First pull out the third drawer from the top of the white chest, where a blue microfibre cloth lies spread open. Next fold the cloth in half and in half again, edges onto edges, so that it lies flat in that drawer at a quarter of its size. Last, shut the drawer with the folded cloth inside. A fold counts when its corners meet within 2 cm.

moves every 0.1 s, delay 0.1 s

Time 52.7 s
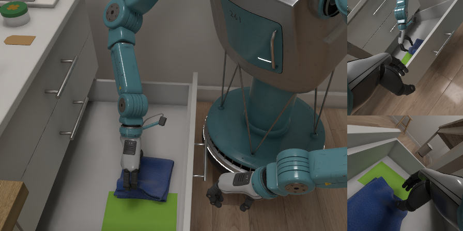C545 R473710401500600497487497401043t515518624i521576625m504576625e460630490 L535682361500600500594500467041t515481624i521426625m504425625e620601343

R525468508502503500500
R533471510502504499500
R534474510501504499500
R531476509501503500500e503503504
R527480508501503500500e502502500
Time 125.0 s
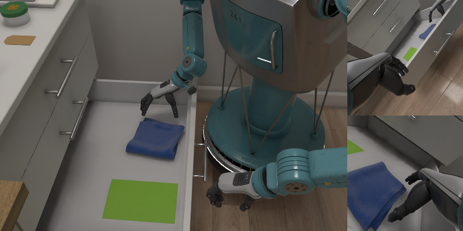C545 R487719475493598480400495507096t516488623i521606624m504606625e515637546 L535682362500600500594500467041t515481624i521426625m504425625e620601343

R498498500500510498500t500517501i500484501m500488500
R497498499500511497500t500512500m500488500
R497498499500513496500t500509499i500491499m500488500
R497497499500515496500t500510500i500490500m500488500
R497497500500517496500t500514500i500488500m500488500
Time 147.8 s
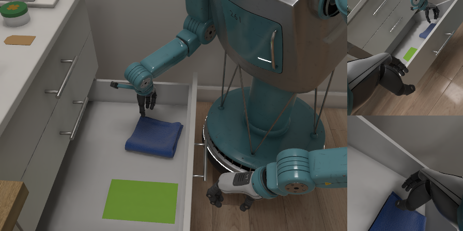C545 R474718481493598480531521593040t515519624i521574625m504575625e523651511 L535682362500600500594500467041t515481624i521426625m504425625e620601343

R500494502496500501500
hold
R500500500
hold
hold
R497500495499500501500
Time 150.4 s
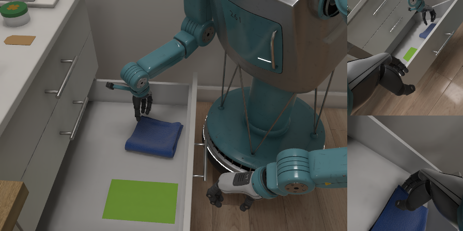C545 R471717475492597476530526592040t515519624i521574625m504574625e521652509 L535682362500600500594500467041t515481624i521426625m504425625e620601343

R509487507
R506493504
hold
hold
hold
R500498498500496500500
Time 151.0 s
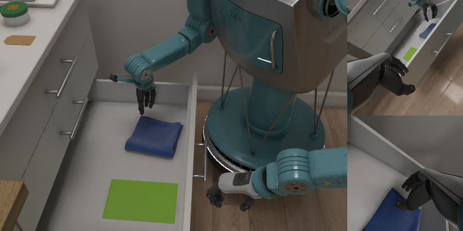C545 R474713477492597476530526592040t515519624i521574625m504574625e524652511 L535682362500600500594500467041t515481624i521426625m504425625e620601343

R501496496501492500500
R502494495502489501500
R502493494502487501500
R503492493502484500500
R504490492502482500500
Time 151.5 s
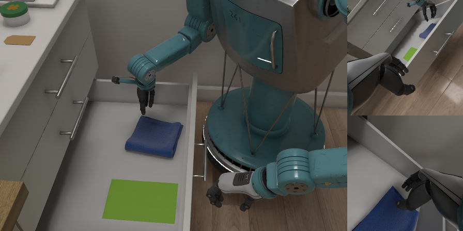C545 R474711475495597477516524596040t515519624i521574625m504574625e523651513 L535682362500600500594500467041t515481624i521426625m504425625e620601343

R504489491502481500500e491499509
R503489492502481500500e489499509
R503490491502481500500e490499507
R504490491502481500500e491499506
R504490491502481500500e490499505
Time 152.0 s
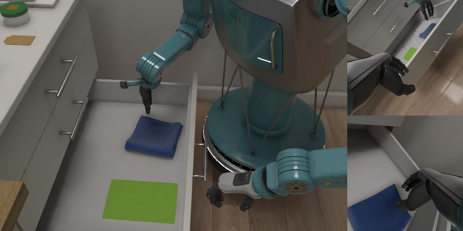C545 R477705470502598480479520596040t515519624i521574625m504574625e517651517 L535682362500600500594500467041t515481624i521426625m504425625e620601343

R503489491502481501500
R504489491502481500500
R504489491503481500500e498500500
R504490490503481500500e501501498
R505491489502481500500e501500499
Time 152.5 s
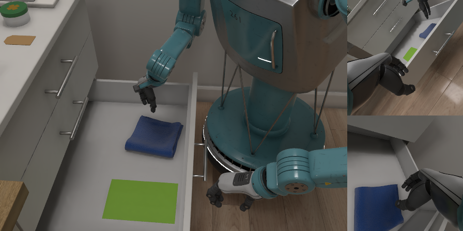C545 R479700466507599486450516585040t515519624i521574625m504574625e514651519 L535682362500600500594500467041t515481624i521426625m504425625e620601343

R505492489501481501500e504500500
R505493488501481502500e504500500
R507495487501482502500e503500501
R507495486501482503500e505500500
R507495487501481503500e503500501
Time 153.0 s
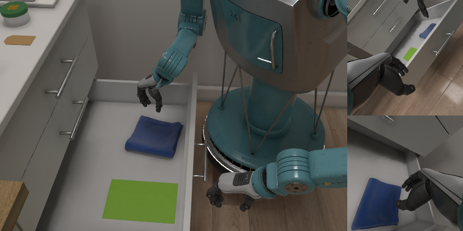C545 R482696460509599492424512563040t515519624i521574625m504574625e516651518 L535682362500600500594500467041t515481624i521426625m504425625e620601343

R507496486500481502500e504499502
R507496486500481502500e505499502
R508496486501481502500e501499502
R507496487501481503500e498500503
R506495487501481503500e503499503
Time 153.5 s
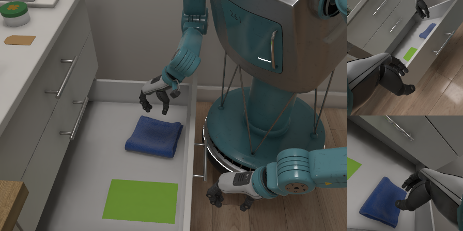C545 R486693453506600496406507533040t515519624i521574625m504574625e517650519 L535682361500600500594500467041t515481624i521426625m504425625e620601343

R507495487501481502500e502499503
R507495486500481502500
R507496486500481502500
R507496486501481502500
R509497483501481502500
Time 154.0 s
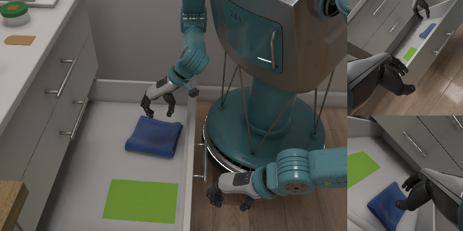C545 R489691446502600499400502499040t515519624i521574625m504574625e516650520 L535682362500600500594500467041t515481624i521426625m504425625e620601343

R510498479500481502500
R511499475499481501500
R512499471499481501500e487503487
R514500469499481501500
R514501469499481501500
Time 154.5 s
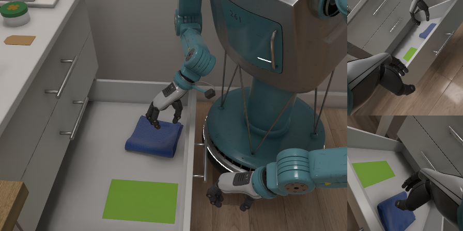C545 R495690434499600500407499464040t515519624i521574625m504574625e511651516 L535682362500600500594500467041t515481624i521426625m504425625e620601343

R514501469499481500500
R514500469499481500500e488502481
R519500471499481501500e485501480
R527501474499482501500e491501481
R539501480499485500500e506501483
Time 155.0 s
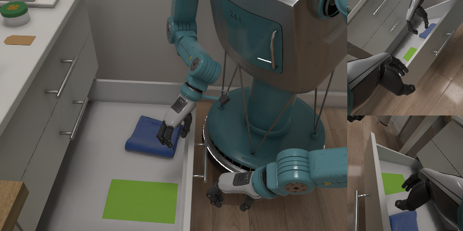C545 R503690418497600498425497434040t515519624i521574625m504574625e505652506 L535682362500600500594500467041t515481624i521426625m504425625e620601343

R549501485499489500500e519502486
R554502489499491500500e524502487
R553506490499491500500e524501488
R544521493499493500500e520500491
R532536495500496500500e514499493
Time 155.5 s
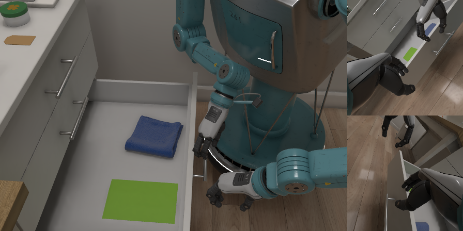C545 R531693410497600496442495419040t515519624i521574625m504574625e515653498 L535682362500600500594500467041t515481624i521426625m504425625e620601343

R518547498500498500500e508499495
R507548499e503500496
R501531500
R499511500
R500501500
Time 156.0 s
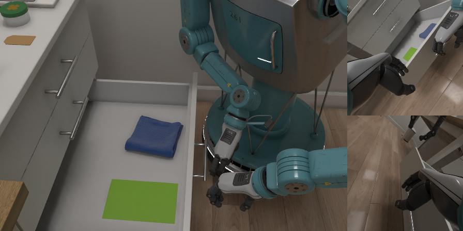C545 R537712409496600496444495418040t515519624i521574625m504574625e518653495 L535682362500600500594500467041t515481624i521426625m504425625e620601343

hold
hold
R500515501500500499500
R501530501
R501531500
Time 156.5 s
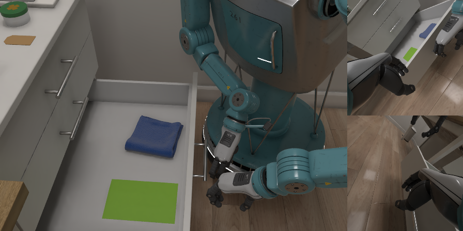C545 R538716409497600496444495418040t515519624i521574625m504574625e518653495 L535682362500600500594500467041t515481624i521426625m504425625e620601343

R500523500
R495513501
R489505501
R485501502499501500500
R482500504499503501500
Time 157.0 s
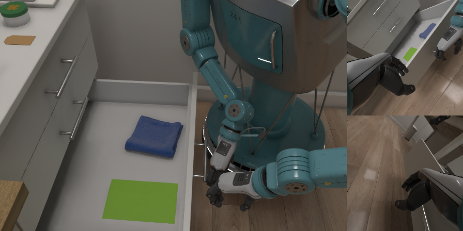C545 R535725409498600495444495417039t515519624i521574625m505573625e518653494 L535682362500600500594500467041t515481624i521426625m504425625e620601343

R474501506499505502500e487500506
R470501508499506503500e485500508
R468501509499507503500m498502500
R467501509498508502500
R463501509498508503500m498502500
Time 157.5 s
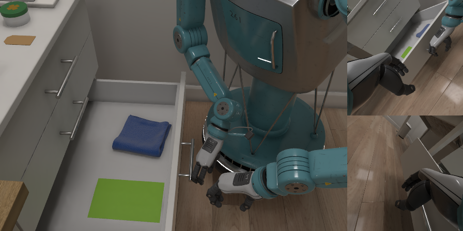C545 R522725412494600493437490423039t515519624i521574625m506573625e512653498 L535682362500600500594500467041t515481624i521426625m504425625e620601343

R459501511498508503500m497502500
R455501512498509503500
R453502512498511504500m497503501e483498510
R450502513498511504500m497503501
R448501513498511504500
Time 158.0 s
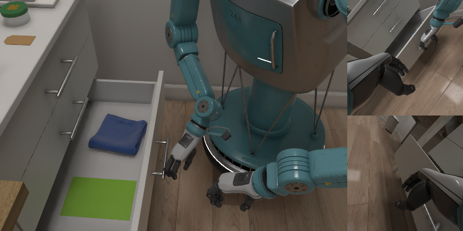C545 R503725416487599490429484432040t515519624i521574625m504574625e506653502 L535682362500600500594500467041t515481624i521426625m504425625e620601343

R446501514498511504500
R447501514497511504500
R449501513497511504500e483496505
R452500512497510504500m499503500
R455500511498509503500
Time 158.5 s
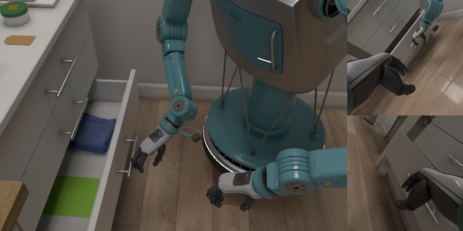C545 R477725421479597488419476446039t515519624i521574625m503573625e498651506 L535682362500600500594500467041t515481624i521426625m504425625e620601343

R458500511498509503500
R462500510498508503500m499504501
R465501510498507503500
R468501509499506502500m500504501
R470500508499506502500
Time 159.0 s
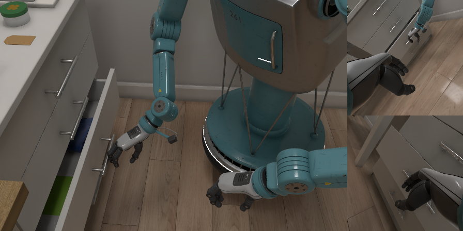C545 R456725426473595487414470458040t515519624i521574625m504574625e492650506 L535682362500600500594500467041t515481624i521426625m504425625e620601343

R474500507499506502500
R478500506499505502500m499504500
R481500505499504502500
R484500505499504501500e492497498
R487499504e493497498
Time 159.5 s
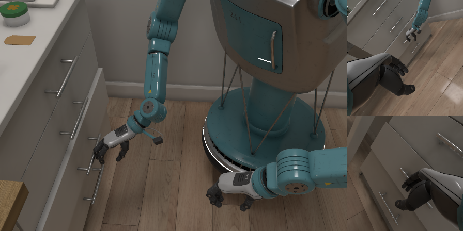C545 R446725428469594488412467465040t515519624i521574625m504575625e489649504 L535682362500600500594500467041t515481624i521426625m504425625e620601343

R491499502e496499499
R496500501500501500500m501499500e499500499
hold
hold
hold
R509500499500500500500t500497500i500503500m499505501
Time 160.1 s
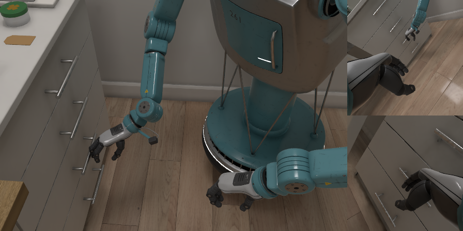C545 R444725429469594488412466467040t515519624i521574625m505574625e488648504 L535682362500600500594500467041t515481624i521426625m504425625e620601343

R520498498t500492500i500508500m499512501
R531495498t500490500i500510500
R535492500501499498500m500506500
R539485503502498495500
R539478507504496492500e504498523
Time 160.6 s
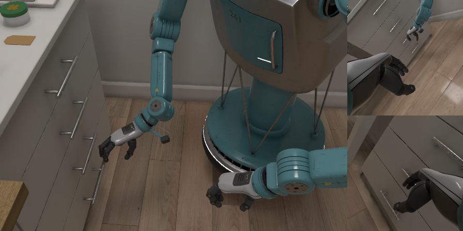C545 R455723429470594488412467466058t515511624i521583625m504585626e493650507 L535682362500600500594500467041t515481624i521426625m504425625e620601343

R536477508504496490500e501496522
R532479508504496491500e501497518
R526482507503497493500e501498513
R520486506503497494500
R511492503
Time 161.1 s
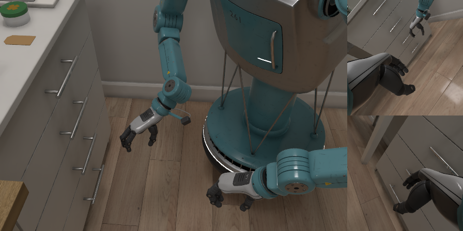C545 R474712433484598493411482459060t515509624i521584625m504585626e494649517 L535682362500600500594500467041t515481624i521426625m504425625e620601343

hold
hold
hold
R500500500
hold
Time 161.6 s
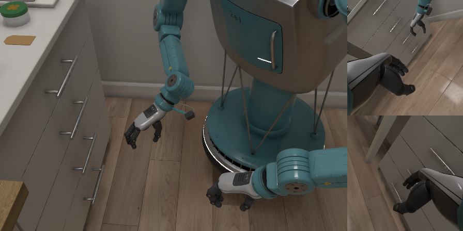C545 R476710434487599494411486457060t515509624i521584625m504585626e494648518 L535682362500600500594500467041t515481624i521426625m504425625e620601343

hold
hold
hold
hold
hold
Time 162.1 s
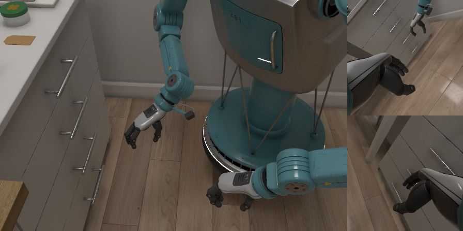C545 R477710434487599494411486457060t515509624i521584625m504585626e494648518 L535682362500600500594500467041t515481624i521426625m504425625e620601343

done
